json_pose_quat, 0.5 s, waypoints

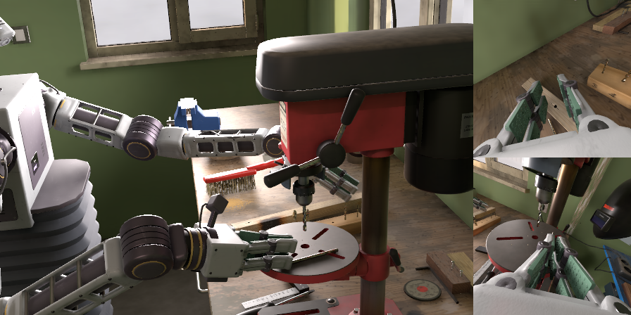R 624 -614 251, 92 26 -30, 27 -96 0, 5. L 915 -24 63, 76 -32 -56, -38 -92 0, 30. Camera 484 -1432 752, 9 92 -37, 99 -12 -6
{"right": {"position": [0.624, -0.614, 0.251], "rotation": [0.079, -0.800, -0.112, -0.584], "gripper": 0.005}, "left": {"position": [0.915, -0.024, 0.063], "rotation": [0.093, 0.868, -0.172, 0.457], "gripper": 0.030}}

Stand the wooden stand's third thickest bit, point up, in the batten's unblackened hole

{"right": {"position": [0.624, -0.614, 0.250], "rotation": [0.079, -0.800, -0.113, -0.584], "gripper": 0.000}, "left": {"position": [0.903, -0.018, 0.092], "rotation": [0.017, 0.844, -0.285, 0.454], "gripper": 0.017}}
